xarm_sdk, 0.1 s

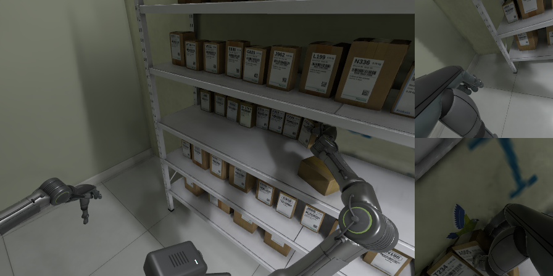R 665 -647 1001, 95 16 -26, 16 -99 0, 27, tips 19 32 148, 25 77 149, 4 77 149, -15 76 145, -33 76 130. L 442 406 755, 0 0 -100, -100 0 0, 114, tips 18 13 147, 25 -124 148, 5 -124 149, -15 -125 145, -33 -123 122. Camera -238 -99 1515, 85 -2 -52, -4 -100 -2
right.set_servo_cartesian([664.5, -647.3, 1000.8, -179.9, -75.0, 9.2])
right.set_gripper_position(204)
right.move_thumb(19.0, 31.5, 148.0)
right.move_index(24.7, 76.8, 149.3)
right.move_middle(4.4, 76.7, 149.0)
right.move_ring(-15.1, 75.9, 144.9)
right.move_little(-32.8, 75.8, 129.7)
left.set_servo_cartesian([442.5, 406.0, 754.6, 179.9, 0.1, -90.0])
left.set_gripper_position(850)
left.move_thumb(17.9, 12.6, 147.0)
left.move_index(25.1, -124.1, 148.4)
left.move_middle(4.8, -124.5, 149.1)
left.move_ring(-14.9, -125.2, 144.7)
left.move_little(-33.4, -122.9, 122.4)

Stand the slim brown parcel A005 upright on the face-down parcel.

right.set_servo_cartesian([631.2, -615.9, 1012.9, -180.5, -75.5, 12.3])
right.set_gripper_position(94)
right.move_thumb(18.1, 50.6, 142.9)
right.move_index(24.3, 66.5, 146.3)
right.move_middle(4.5, 72.7, 147.1)
right.move_ring(-14.2, 72.9, 143.9)
right.move_little(-32.8, 75.9, 129.7)
left.set_servo_cartesian([442.0, 406.0, 755.0, 180.1, 0.1, -89.9])
